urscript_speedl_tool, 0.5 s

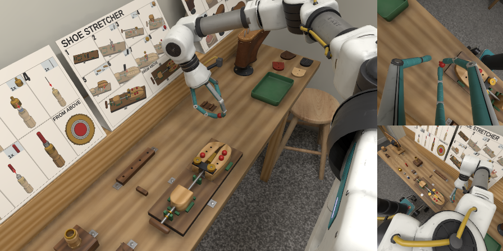R 104 732 824, 47 88 -8, -33 10 -94, 29, tips 0 -34 199, 13 7 200, -12 8 200. Base. Camera 835, 0 69 72, 100 0 0

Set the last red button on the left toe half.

speedl(in_tool([0.005, 0.109, -0.011, -0.64, -0.30, -1.06]), a=5)
rq_move(235)
set_thumb([0.000, 0.000, 0.000])
set_index([0.000, 0.000, 0.000])
set_middle([0.000, 0.000, 0.000])
set_base([0.000, 0.000, 0.000])
